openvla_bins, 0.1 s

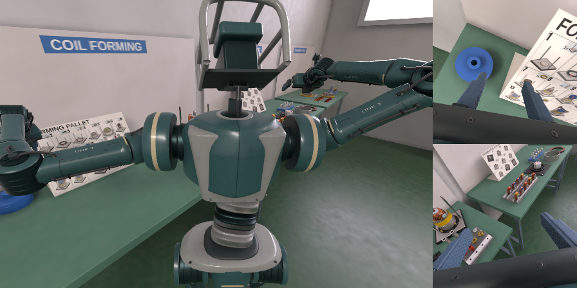R 364 -250 892, -3 3 100, 100 1 3, 110. L -737 31 757, -48 59 65, 52 -41 75, 57. Base. Camera 599, 2 -90 -43

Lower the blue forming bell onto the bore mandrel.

128 128 128 128 128 128 255 113 143 127 125 122 122 133 128 128 128
